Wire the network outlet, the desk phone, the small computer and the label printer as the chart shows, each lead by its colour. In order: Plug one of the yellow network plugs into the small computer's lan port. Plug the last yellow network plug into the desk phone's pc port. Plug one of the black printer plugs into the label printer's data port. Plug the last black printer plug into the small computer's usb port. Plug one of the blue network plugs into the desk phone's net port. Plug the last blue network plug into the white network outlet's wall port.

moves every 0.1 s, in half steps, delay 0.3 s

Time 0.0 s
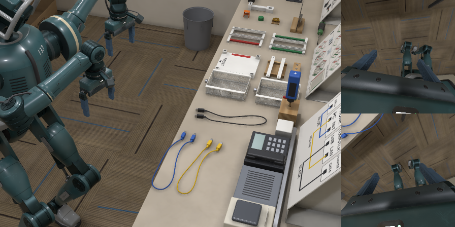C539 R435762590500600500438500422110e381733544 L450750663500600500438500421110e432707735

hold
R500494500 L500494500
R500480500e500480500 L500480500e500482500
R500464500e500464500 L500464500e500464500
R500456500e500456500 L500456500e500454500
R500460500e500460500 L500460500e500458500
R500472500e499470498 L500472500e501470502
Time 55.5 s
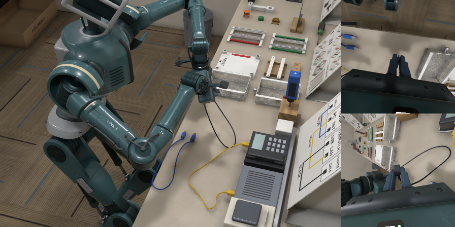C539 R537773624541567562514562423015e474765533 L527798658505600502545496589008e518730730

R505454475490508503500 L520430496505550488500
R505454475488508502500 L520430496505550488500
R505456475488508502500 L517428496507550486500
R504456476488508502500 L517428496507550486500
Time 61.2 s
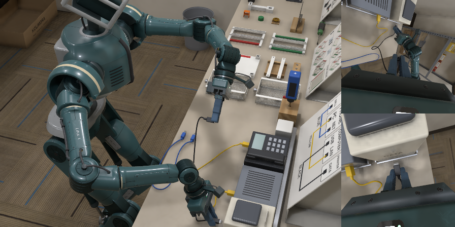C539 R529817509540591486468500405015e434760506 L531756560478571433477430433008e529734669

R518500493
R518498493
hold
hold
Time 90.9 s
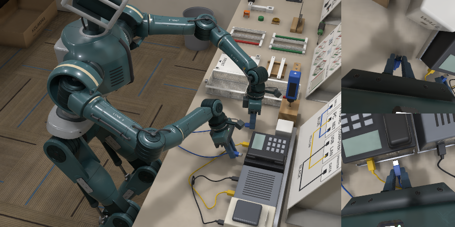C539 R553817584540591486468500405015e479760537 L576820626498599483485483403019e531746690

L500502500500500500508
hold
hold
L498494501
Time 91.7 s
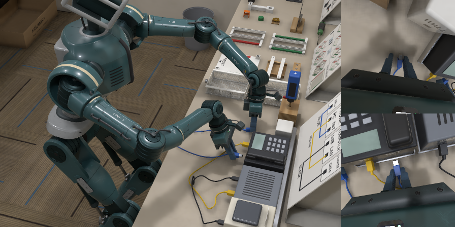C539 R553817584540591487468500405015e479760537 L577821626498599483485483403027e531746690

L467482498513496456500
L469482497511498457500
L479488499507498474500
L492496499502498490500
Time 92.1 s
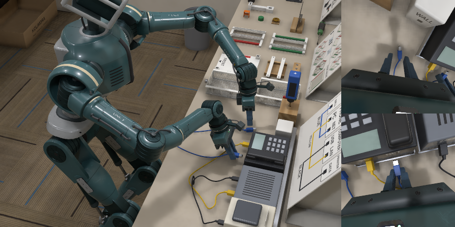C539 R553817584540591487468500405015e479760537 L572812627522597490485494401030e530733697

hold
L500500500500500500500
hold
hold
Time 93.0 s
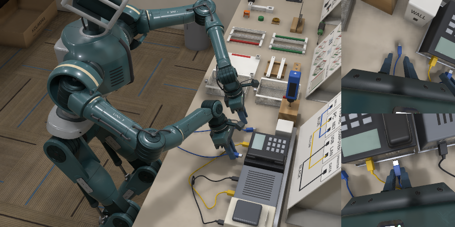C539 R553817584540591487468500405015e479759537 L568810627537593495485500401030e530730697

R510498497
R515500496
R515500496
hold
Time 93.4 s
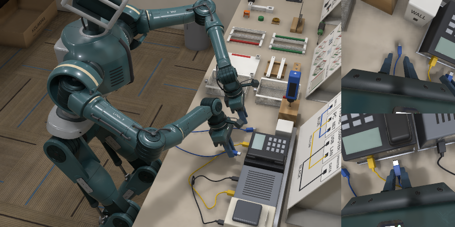C539 R553815584539591487468500405015e480759538 L568810627537593495485500401030e530730697

R503500497
hold
hold
R506500498
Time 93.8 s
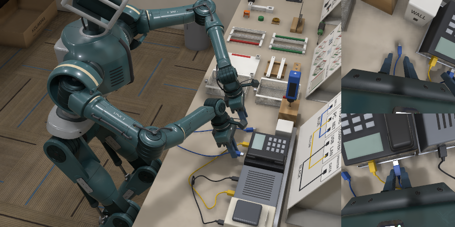C539 R555815584539591487468500405015e480759538 L568810627537593495485500401030e530730697

R510500497
R515500496
R513500497
R509498498
hold
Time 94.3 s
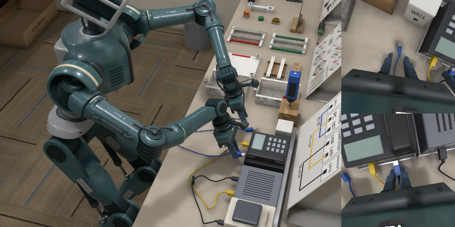C539 R556816583538591487468500405015e481758539 L568810627537593495485500401030e530730697

R506498498
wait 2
R510498497
R512500495
R515500493
R518500493
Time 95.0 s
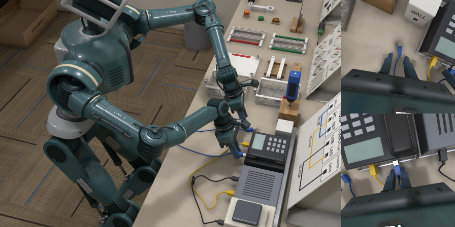C539 R557816583538592487468500405015e481758540 L568810627537593494485500401030e530730697

hold
hold
R507500496
R499500498
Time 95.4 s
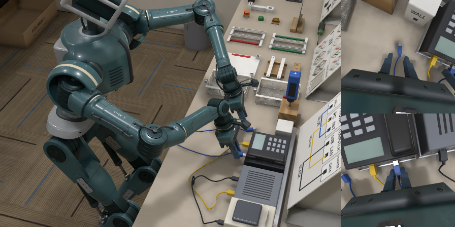C539 R557815583537592487468500405015e481758540 L568810627538593494485500401030e530730697

R497500500
hold
hold
hold
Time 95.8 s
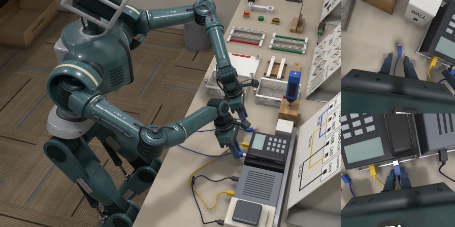C539 R557816583538592487468500405015e481758539 L568810627537593495485500401030e530730697

R491504502
R484506503499500498500
R481510503
R484510503
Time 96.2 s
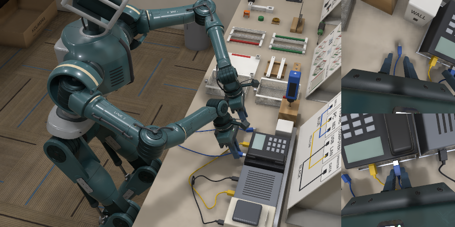C539 R556816583539591487468500405015e481758539 L568810627537593495485500401030e530730697

R491508502
hold
hold
hold
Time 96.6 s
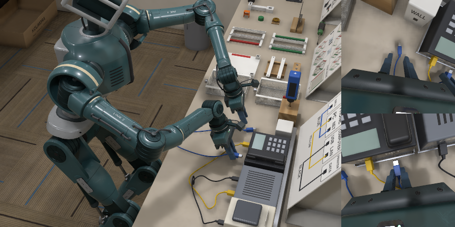C539 R553818584539591487468500405015e479759537 L568810627537593494485500401030e530730697

R509498498500500497500
R518498493
R522498492
R519498495
R518500493
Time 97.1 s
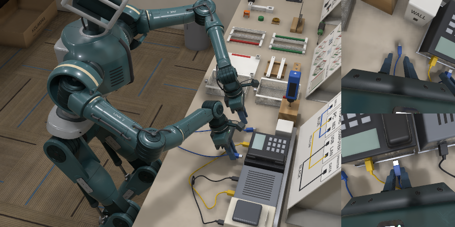C539 R555817583540591487468500405015e480759538 L568810627537593495485500401030e530730697

R518500493
hold
hold
hold
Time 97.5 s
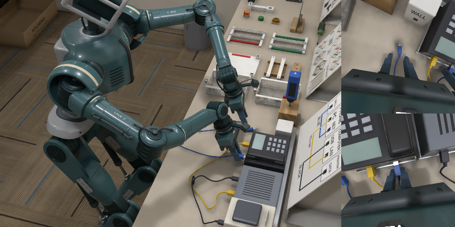C539 R558818582540591487468500405015e481759539 L568810627537593495485500401030e530730697

R510498497
R516498494
R521498493
R522498492
hold
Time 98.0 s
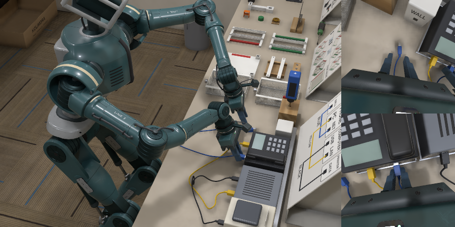C539 R559817582539591487468500405015e481759540 L568810627537593494485500401030e530730697

hold
hold
R507498496
R499498498
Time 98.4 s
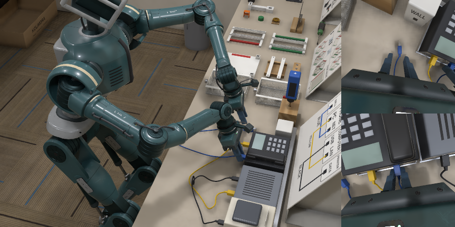C539 R560817581539591487468500405015e482759541 L568810627538593494485500401030e530730697

R497498500
hold
hold
hold
L517512496500486513500
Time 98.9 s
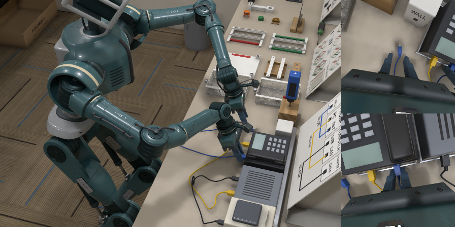C539 R560818581540591487468500405015e481759540 L569810627537593495485500401030e530730697

L535522492503472526500
L538528489501468530500
L531528490500474526500
L520534496501484514500
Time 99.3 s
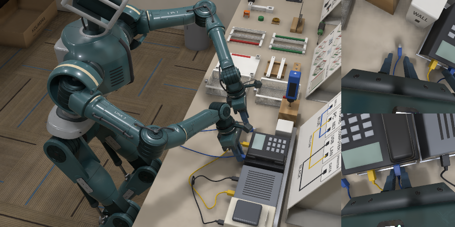C539 R560818581540591487468500405015e481759540 L572813626529596499495500400030e531733692

L512538498501494504500
L506530501
L503516500499500498470
L500504500
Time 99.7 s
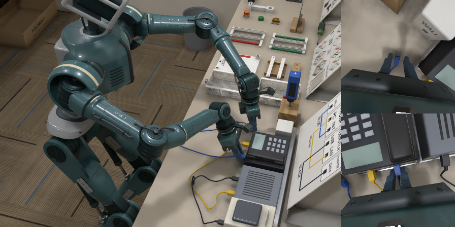C539 R559818581540591487468500405015e481759540 L577820625517599502508501400030e531740685

hold
hold
hold
hold
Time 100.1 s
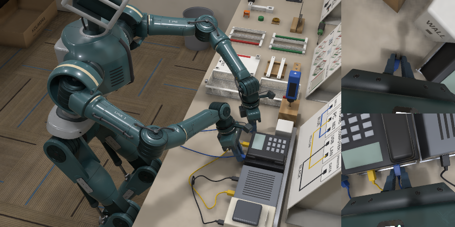C539 R559818581540591487468500405015e481759540 L577822625517598502508500400014e531741684

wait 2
R498496501500500500515 L478470505500516484518
R498496501500500500512 L456442510499532470500
R496492501 L448428509498538466500
R484460508 L483434501499526477500
R473418520503500497515 L524440491498510491500
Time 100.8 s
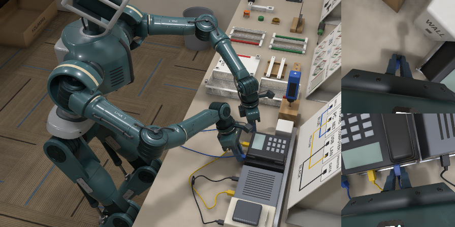C539 R559818581540591487468500405015e481759540 L575818625525597500500500400017e531735691

R472392541521494493500e489470471 L531448490485502504500
R479404553538486492500e476490465 L511458491469500513500
R491410562548482492500 L497464497460498515500
R496406568552480491500 L492458499459498516500
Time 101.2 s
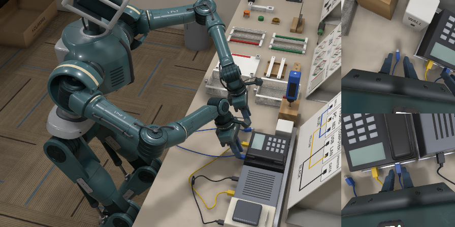C539 R557810583540591488468501405026e481755538 L572806626538592494485500401030e530729696

R495404569552480491500 L487454500459498516500
R495406569552482491500 L486450499459498516500
R496410568552482491500 L484448500457498514500
R501422567549482490500 L486444501456498516500
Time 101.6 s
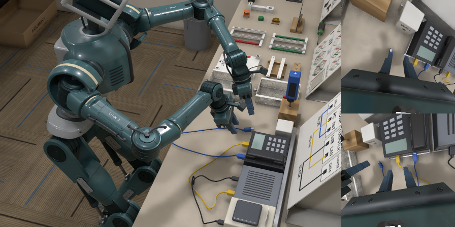C539 R554787597545585526482537409030e476754531 L573796624528590468488470405030e527730711

R518462568535486492500 L486446501457498517500
R533506571517494496500 L487446500460498515500
R526520551507498499500 L491466502474500509500
L496486501
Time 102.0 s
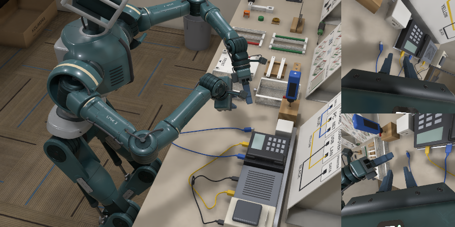C539 R553770611545568559496567426030e477757533 L570784624520579441494441419030e522734723

hold
R500500497
L501500502
hold
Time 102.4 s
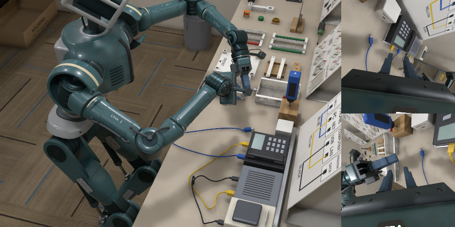C539 R557772620544564563498571430030e479759537 L568779625516570430498429429030e520736727

hold
hold
hold
B502502504
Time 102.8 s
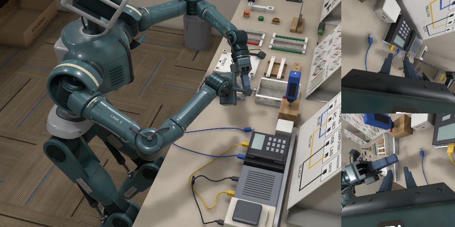C539 R557772620544564563498571430030e479759538 L568778625516570430498429429030e520736727

B509508516
R501500502 B519517533
B527525546
B529527550
B526523544
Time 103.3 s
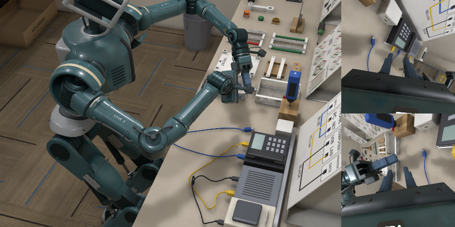C539 R562772627541564565501571430030e488759542 L572778633519570431501430429030e520736733

B517515530
hold
hold
hold
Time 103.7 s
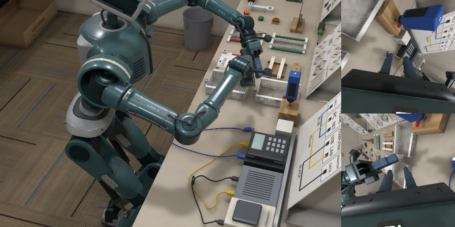C539 R576772651532564569510571430030e513759557 L585779658527570434510429430030e521736751

hold
hold
hold
hold
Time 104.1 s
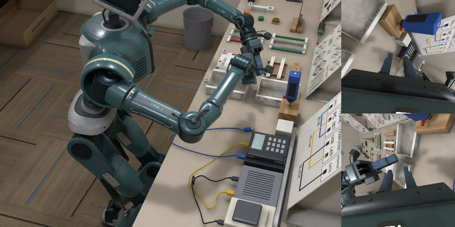C539 R575772651533564569510571430030e512759557 L585779658528570434510430430030e520736751

R484492456500502500500 L490520472518502503500
R470486413500504500500 L483540444538502505500
R461480387500506500500 L478548427547504503500
R459480388500506500500 L479546434547502503500
R458480392500506500500 L479546440547502503500
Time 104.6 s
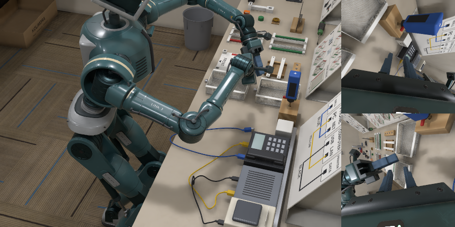C539 R573771646533564569509571430030e509759550 L584781655526575439510436424030e525733745

R459482391500506500500 L477544438548502505500
R459482391500504500500 L478542435546504506500
R460482393501504502500 L479542440545504504500
R460482393500504503500 L481544448539502504500
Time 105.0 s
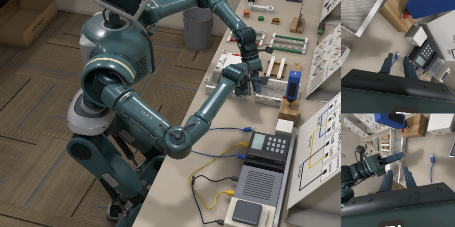C539 R565767623537564568506571430030e495758532 L580791641522592468510465407030e536728721

R459482391498506501500 L483548457531502503500
R459482391500506500500 L490560472517502502500e500524428
R461484400500504500500 L496564485507500499500
R476488437500502500500 L499544496
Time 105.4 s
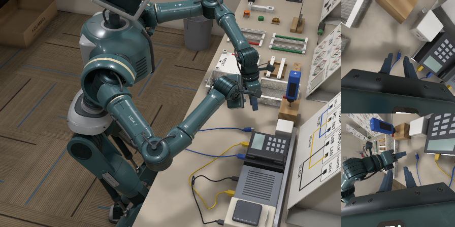C539 R557763600539564566503571430030e479755520 L576800629518598497509495401030e539729696

R491496476
hold
L500500500
L502504499
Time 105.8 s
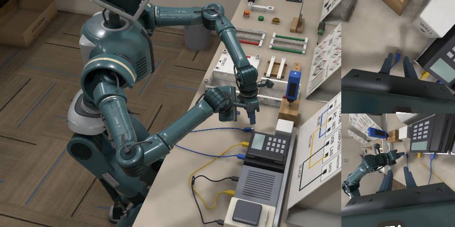C539 R551760583541564565502571430030e467752514 L575811626518598503509501400030e538733691

L503524497
L503546497498502501500
L503552497
L506544498
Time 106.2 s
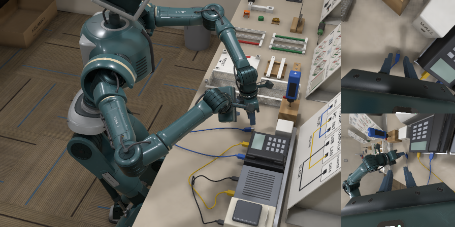C539 R551760583541564565502571430030e467752514 L575811626518598502509501400030e539734690

L504528499
L504514499
L502506499
hold
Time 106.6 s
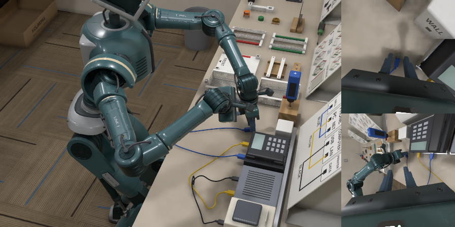C539 R551760583541564565502571429030e467752514 L576820625517599502508500400030e538739689

hold
L500498500500500500470
hold
hold
